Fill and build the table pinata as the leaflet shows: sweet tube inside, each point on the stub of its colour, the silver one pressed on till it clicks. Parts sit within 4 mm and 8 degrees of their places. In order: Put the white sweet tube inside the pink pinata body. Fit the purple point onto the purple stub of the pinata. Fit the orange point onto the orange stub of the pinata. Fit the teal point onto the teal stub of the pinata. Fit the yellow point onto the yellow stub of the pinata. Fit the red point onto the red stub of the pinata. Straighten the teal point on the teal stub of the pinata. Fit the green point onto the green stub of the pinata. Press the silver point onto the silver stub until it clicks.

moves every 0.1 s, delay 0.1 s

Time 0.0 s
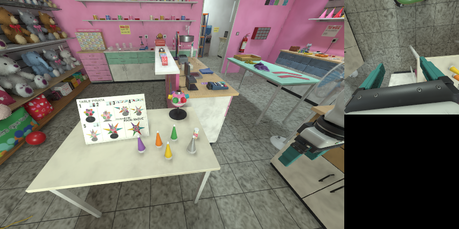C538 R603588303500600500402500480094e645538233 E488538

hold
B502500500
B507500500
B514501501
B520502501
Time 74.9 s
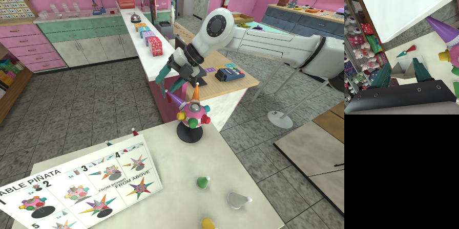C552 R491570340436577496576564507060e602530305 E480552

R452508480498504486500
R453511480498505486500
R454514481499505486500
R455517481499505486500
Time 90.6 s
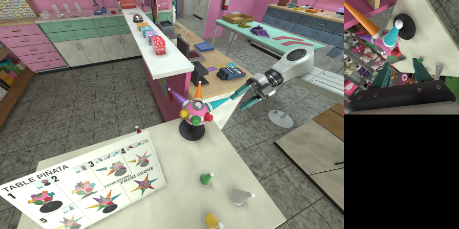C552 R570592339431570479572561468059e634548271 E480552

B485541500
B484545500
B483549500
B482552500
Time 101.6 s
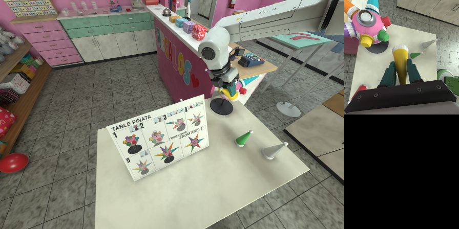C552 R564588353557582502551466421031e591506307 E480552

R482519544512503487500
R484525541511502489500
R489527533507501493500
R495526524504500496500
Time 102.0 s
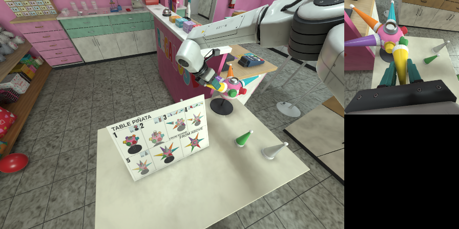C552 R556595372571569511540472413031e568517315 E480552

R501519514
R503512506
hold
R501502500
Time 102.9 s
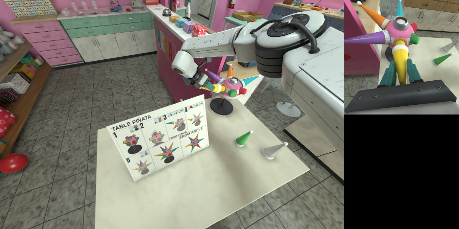C552 R555603380574566513539474412031e560526316 E480552

R512503504
R514504504
R515504505
R514504505
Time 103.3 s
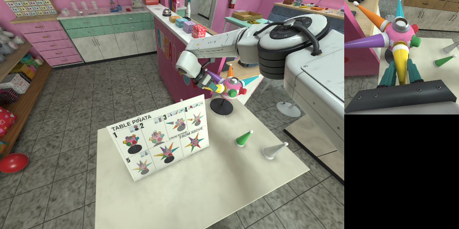C552 R560605381573567512539474412032e562527316 E480552

R510503503
R506502501
R505503501
R505505502
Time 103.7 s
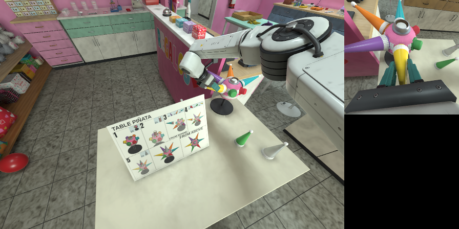C552 R563606382573567512539474412032e564528316 E480552

R505506502500500500509
hold
hold
R503504501
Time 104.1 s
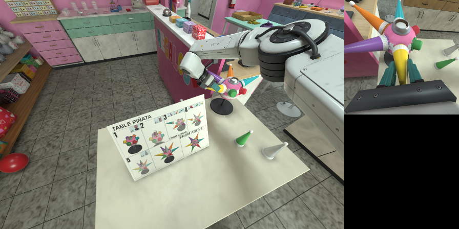C552 R564607383574567511538473412033e564529316 E480552

R503503501500499500509
hold
hold
R502502501500500500518
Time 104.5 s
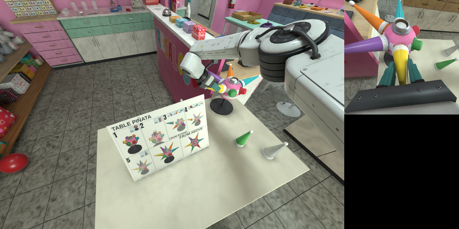C552 R564607382574567512538473412034e564529316 E480552

hold
hold
hold
hold
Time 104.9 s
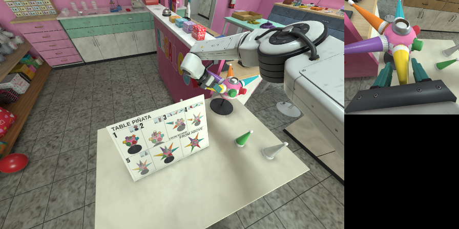C552 R565607383574567511538473412052e564530316 E480552

R500500500
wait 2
R498497500500500500507
R494494499
R486487497501500501500
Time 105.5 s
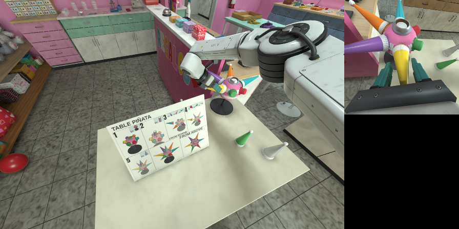C552 R564607383574567511538473412052e564530316 E480552

R478481496501500502500
R467477494502501506500
R456478493503502510500
R450487491503503513500
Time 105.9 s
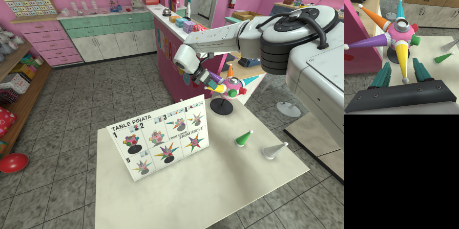C552 R553599381569571513539478411059e562524316 E480552

R446499490503504514500
R447513490504504514500
R450524491504504514500
R453532492503504515500
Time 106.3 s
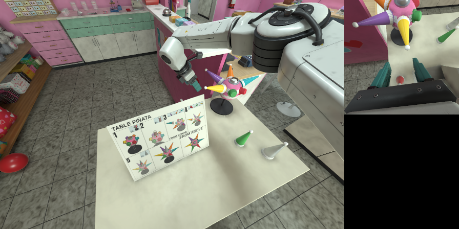C552 R531601377555583514538490408059e557523316 E480552

R457535493503504514500
R464530494502502510500
R472522495501501506500
R481512496
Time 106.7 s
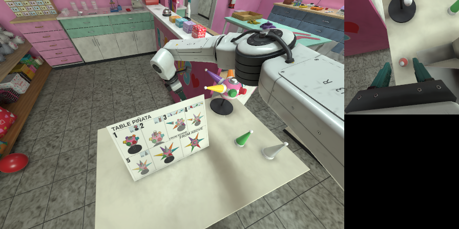C552 R514614374541590514534499406059e550532316 E480552

R490506498
R496501499
R499500500
hold
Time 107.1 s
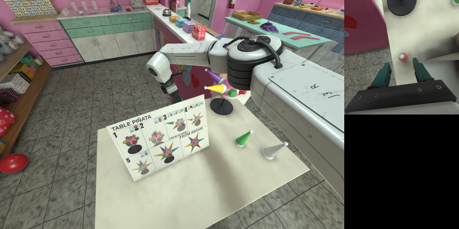C552 R509616374540591514534500406059e546535316 E480552

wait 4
R501502500
R502505500
R503514500
R505522501
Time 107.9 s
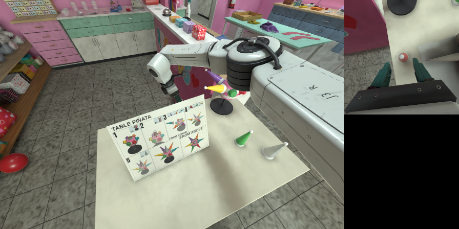C552 R510618374539591514534500406059e546535316 E480552

R506531501
R507534502
R507534501
R507530501
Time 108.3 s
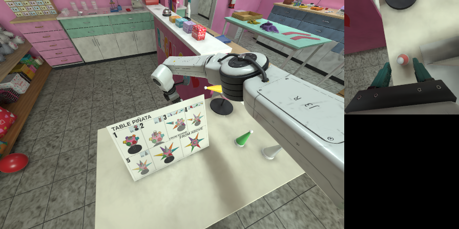C552 R513631374540591514534500406059e545543315 E480552

R506523501501500500500
R504516502
R503510501
R502506500
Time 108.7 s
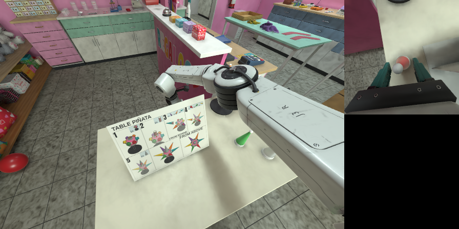C552 R515640375540591515534500406059e543550313 E480552

hold
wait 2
R500500500500500500460
R500500500500500500460
R500500500500500500460
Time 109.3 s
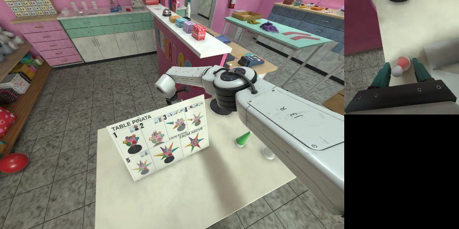C552 R515642375540591515534500406059e543551313 E480552

hold
R500499500500500500460
R500499499500500500460
R500499499500500500467
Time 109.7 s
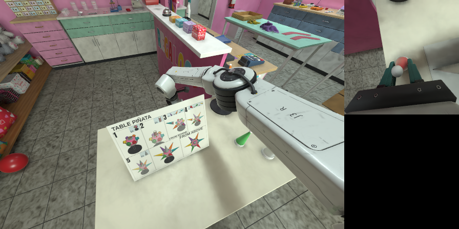C552 R515641375540591515534500406032e543551313 E480552

R500500500
hold
hold
hold
R500497500
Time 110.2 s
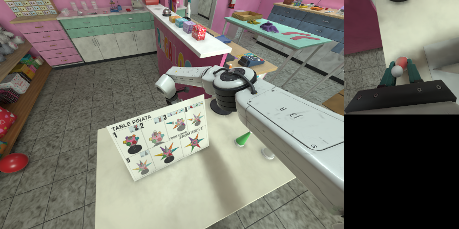C552 R515642375540591515534500406031e543551313 E480552

R499493499
R499485499
R500478498
R502469498
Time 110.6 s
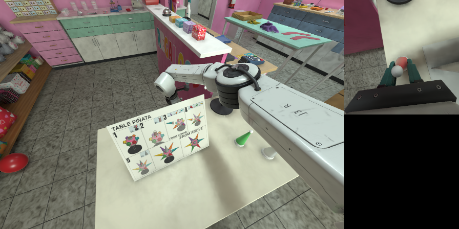C552 R515637375540591515534501406031e544549314 E480552

R504464497500500501500
R505466498501501501500
R505474498501501501500
R503483499
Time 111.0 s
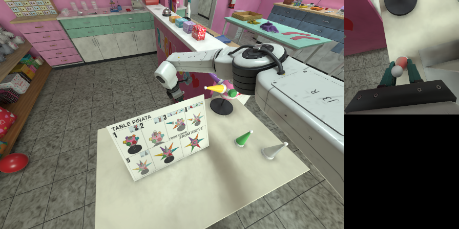C552 R516624374539591516533502406031e551539316 E480552

R503490500500500501500
hold
R500499499
hold
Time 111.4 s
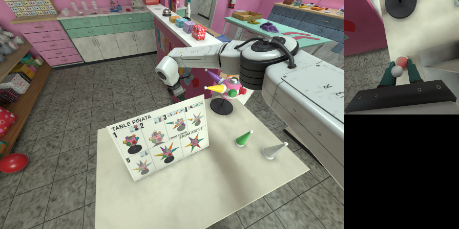C552 R517620374538591516533503406031e555535316 E480552

hold
hold
R501496500501500500500
R503491500502501501500
R506481499504501503500
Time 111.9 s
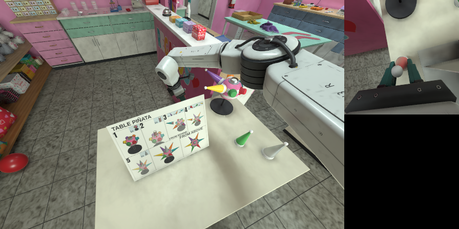C552 R518619374537591517533504406031e556534316 E480552

R509470498505501505500
R514459497507502508500
R519453497508503510500
R524450497508503511500
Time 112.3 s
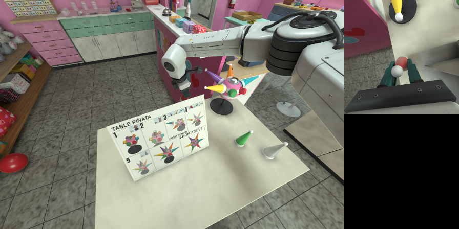C552 R523603373528592526529517406031e572521315 E480552

R527451496509502511500
R531453496509502511500
R534455496509503512500e555479474
R537459495508503512500e556483469
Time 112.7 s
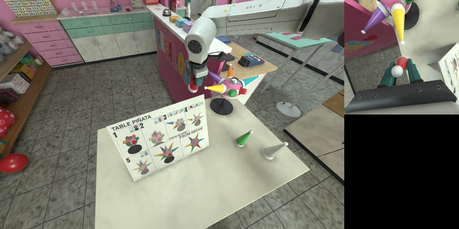C552 R534585371516592536523532408031e589511309 E480552

R541462495508502512500
R544467495508502512500
R548472495508503512500
R551479495508502512500
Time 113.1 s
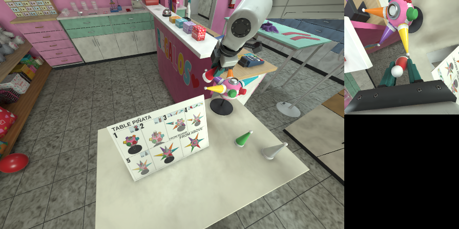C552 R552570369501588547512546412031e613505294 E480552

R552486495508502512500
R553495495508502512500
R554502495508502512500
R553511495508502513500
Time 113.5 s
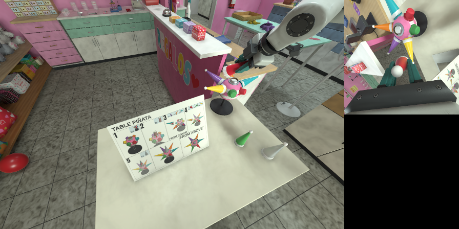C552 R577566367486580558499559419031e637514268 E480552

R551517496508502513500
R548524497508502513500
R546529498508502513500
R542534499507501513500
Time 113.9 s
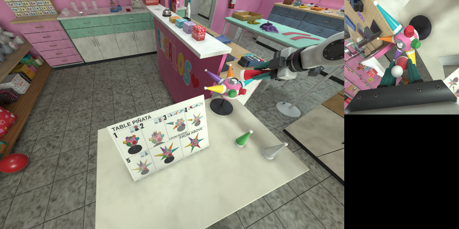C552 R595574365475571566487565425031e644530254 E480552

R539538499507501512500
R535542500506501511500
R531543502505501509500
R523541503503501506500
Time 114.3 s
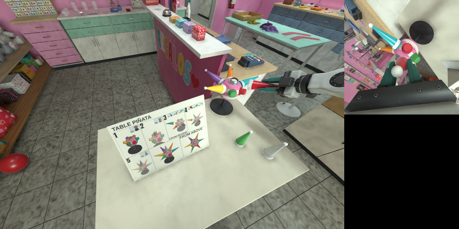C552 R611590365465559573474568432031e643556241 E480552

R515535504502501503500
R507523504
R501512504500500500500
R499505503
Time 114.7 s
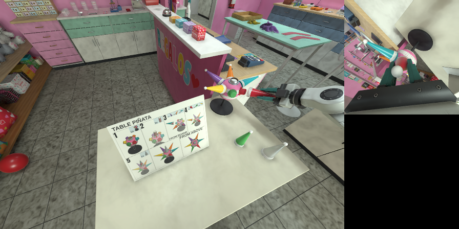C552 R617603367463555574470569434031e637571241 E480552

hold
hold
R500499499
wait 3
R498500503500500500509
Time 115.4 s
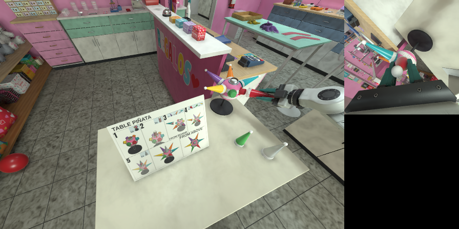C552 R617604367463556574471569434031e637571241 E480552

R495501506
R491503508
R489504509
R488504510
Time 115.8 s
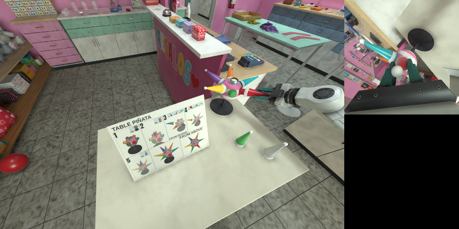C552 R613605370463556574471569434032e636571244 E480552

R490504509
R493503506
R495502504
R496503503
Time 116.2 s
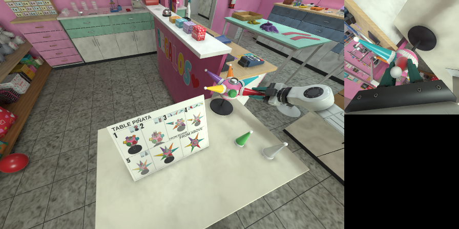C552 R611607373463556574471569434032e636572247 E480552

R495504503500499500500
R495504503500499500509
hold
hold
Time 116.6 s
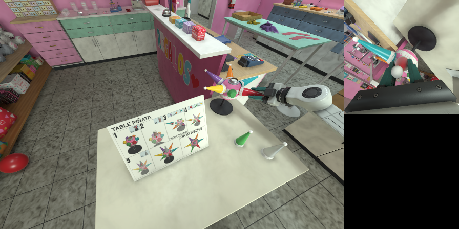C552 R610607373463556574471569434033e635572247 E480552

hold
R496502501500500500509
hold
hold
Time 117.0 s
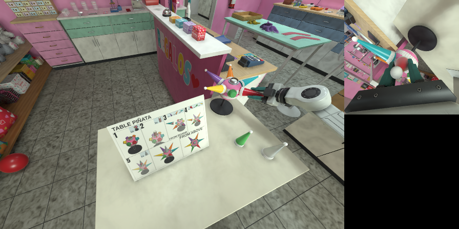C552 R610607374463555575470569434034e635572247 E480552

R497501501500499500518
hold
hold
hold
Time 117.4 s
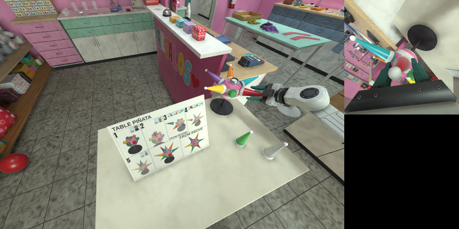C552 R609608374462555574471569434052e635572248 E480552

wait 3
R501499498500499499507
R503497494500497498500
R507492487500494497500
R512487480501490496500
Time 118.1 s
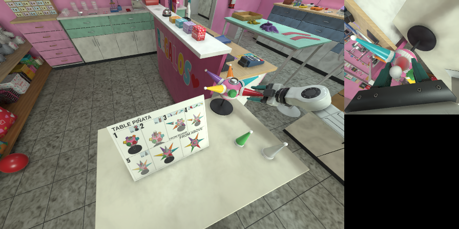C552 R610607373462556574473569433052e635572247 E480552

R517483472503487494500
R519481466504484493500
R520480463506483492500
R519480464507483493500
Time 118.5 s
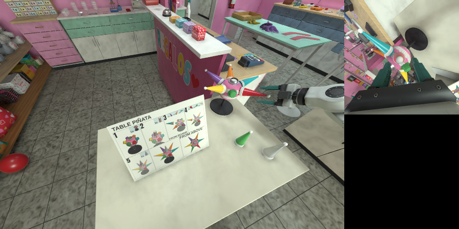C552 R616601362454557568491573432059e638570239 E480552

R516483468507486494500
R512486475506489496500
R507491484504493497500
R504495491502496498500
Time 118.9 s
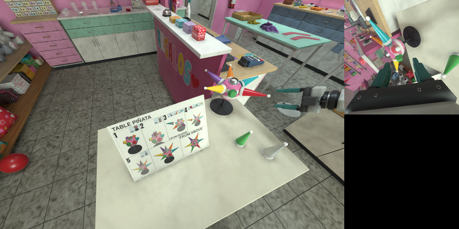C552 R623593347445555563512580441059e640570229 E480552

R501498496501498500500
hold
hold
hold
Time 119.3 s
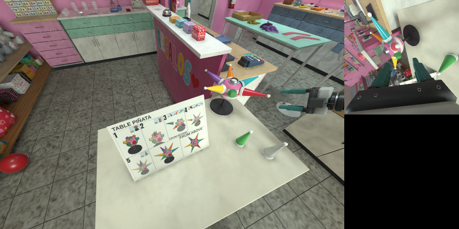C552 R624592346444554562514581443059e640570229 E480552

B502497500
B507487500
B514473500
B520462500
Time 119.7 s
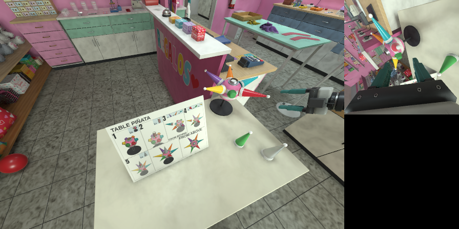C552 R624592346444554563514581443059e641570231 E480552

B523457500
B523457500
B520462500
B514473500
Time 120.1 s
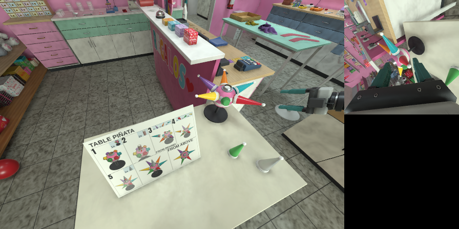C552 R624592346444554562514581442059e639570229 E480552

B507486500
hold
hold
hold
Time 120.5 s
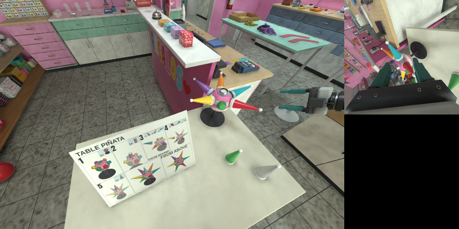C552 R624592346444554562514581443059e640570229 E480552

R499500502501499500500
R497501504502498499500
R494503511505496498500
R490505517509494497500
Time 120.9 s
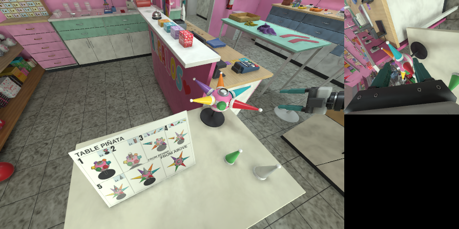C552 R623593347443554562516582445059e639571231 E480552

R486507524512492496500
R484508529515491495500
R483508531516491495500
R483509530516492495500
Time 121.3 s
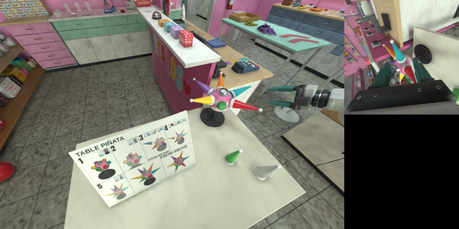C552 R618595356439547564526588460059e635576238 E480552

R485508526515493496500
R487506521512495496500
R492504514508497497500
R496501508
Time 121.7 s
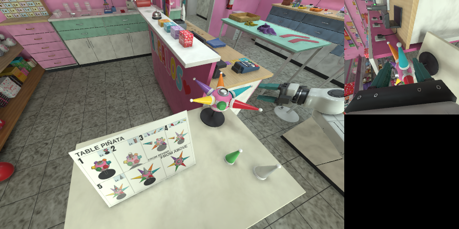C552 R612599367435537566535592483059e629581249 E480552

R499501503502500500500
hold
hold
hold
